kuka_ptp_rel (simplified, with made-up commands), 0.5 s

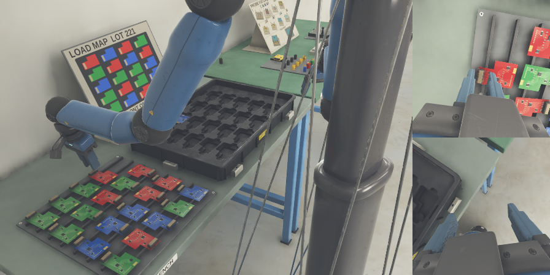R joints 51 -11 121 10 -86 -23, 341 -474 114, 39 -20 -90, -45 -89 0, 94. L joints 23 24 69 15 -94 -96, 555 356 50, 8 -25 -96, -96 -29 0, 25. Torso joints 799. Base. Camera -479 665 729, 69 -51 -51, -62 -79 -4

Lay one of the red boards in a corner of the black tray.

R: PTP_REL {A1 0.09, A2 0.01, A3 -0.02, A4 0.06, A5 -0.01, A6 -0.08}
L: PTP_REL {A1 -0.01, A2 0.32, A3 -3.88, A4 -0.04, A5 3.45, A6 -0.93}
